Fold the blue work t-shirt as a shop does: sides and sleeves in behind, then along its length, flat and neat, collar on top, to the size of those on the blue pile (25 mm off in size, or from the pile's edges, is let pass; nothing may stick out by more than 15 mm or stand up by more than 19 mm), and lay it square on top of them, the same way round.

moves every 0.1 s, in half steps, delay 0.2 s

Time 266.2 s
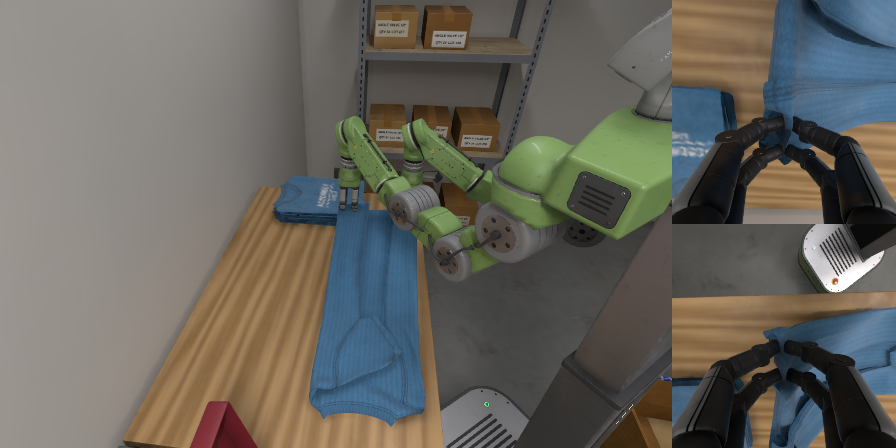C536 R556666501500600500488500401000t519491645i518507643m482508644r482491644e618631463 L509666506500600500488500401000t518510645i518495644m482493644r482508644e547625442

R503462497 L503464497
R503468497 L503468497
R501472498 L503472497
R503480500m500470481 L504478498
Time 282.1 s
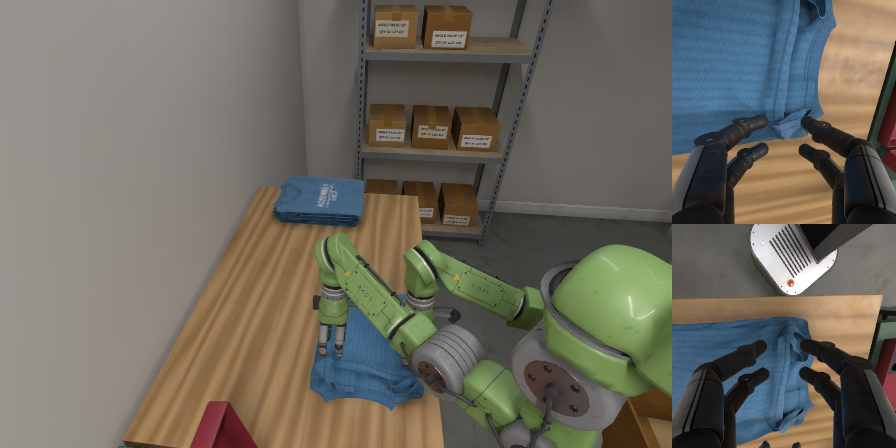C536 R545691385498598483488483402036t518474647i518526646m482526647r482474646e620650377 L498693393497597478488477403036t518526646i518474646m482474646r482526646e548641347

R529498490 L546534504496500502500
R519500492 L537534499497500500500
R512500494 L528532494496500499500
R507500495 L518524491
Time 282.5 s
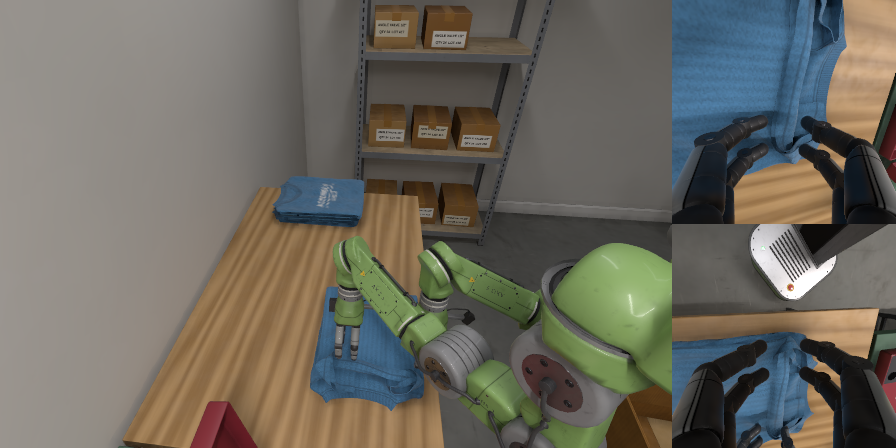C536 R551691383498599483488483402036t518474647i518526646m482526647r482474646e624651375 L507700394496596473489473404036t518526646i518474646m482474646r482526646e552643347

L509516486
R501500496 L502508481
R502498494 L501502477
R502498494 L499498473
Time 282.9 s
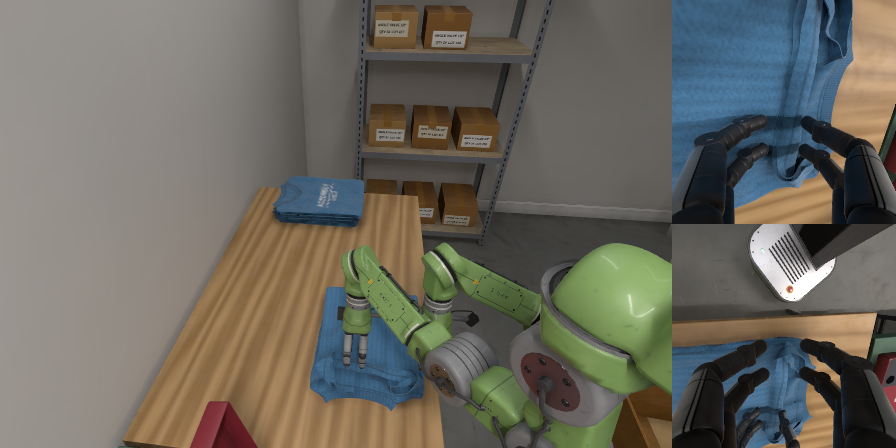C536 R553691382498598483488483402036t518474647i518526646m482526647r482474646e626651375 L511706393496596471488471405036t518526646i518474646m482474646r482526646e554646345

R501498496 L500498472
R501500496 L500500472
R501500496 L499500473
R501498496 L499500473
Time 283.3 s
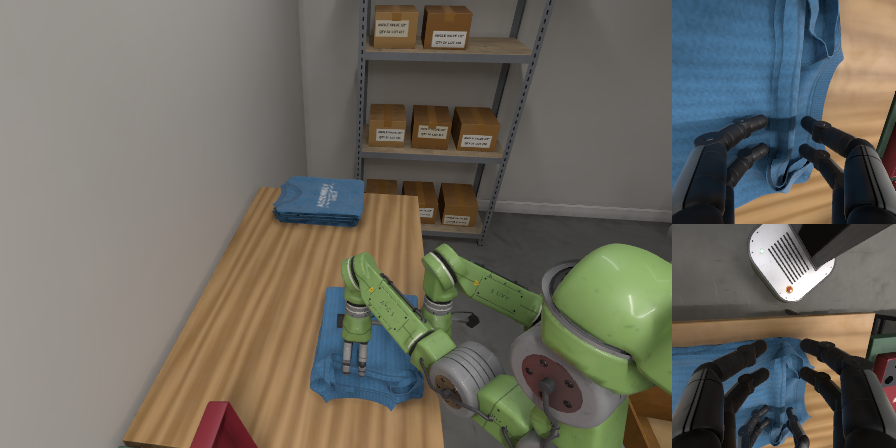C536 R552691381498598483488483402036t518474647i518526646m482526647r482474646e626651375 L510706387496596471488471405036t518526646i518474646m482474646r482526646e555647341

R502498494 L499500473
L500500472
R501500496 L499500473
R501500496 L499500473
